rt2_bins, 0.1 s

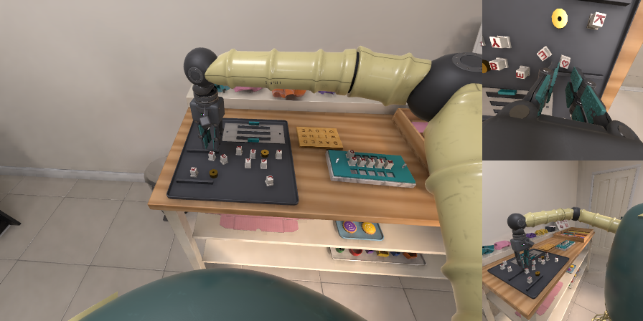R 559 304 905, 0 0 -100, -12 99 0, 24. Camera 124 30 1353, 63 26 -73, 37 -93 0

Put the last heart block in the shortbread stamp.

0 128 127 125 128 128 128 200
